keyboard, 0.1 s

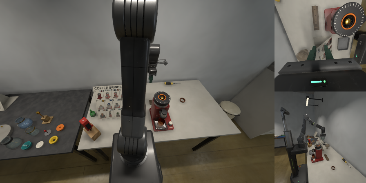R 100 485 585, 0 100 0, 8 0 -100, 28. Base. Camera 817, 0 73 69, 100 0 0

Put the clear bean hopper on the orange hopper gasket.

> a16 f1 w16
